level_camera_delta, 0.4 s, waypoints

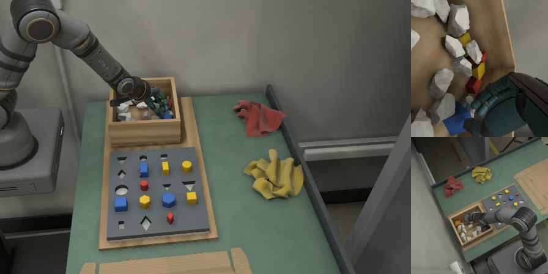R -101 831 1029, 49 86 -12, 22 0 97, 15, tips 13 25 104, 17 53 105, 3 53 105. Base. Camera 897, 3 67 74, 100 -5 0

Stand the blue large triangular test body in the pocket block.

R504511502499500500501t500500500i500500500m500500500
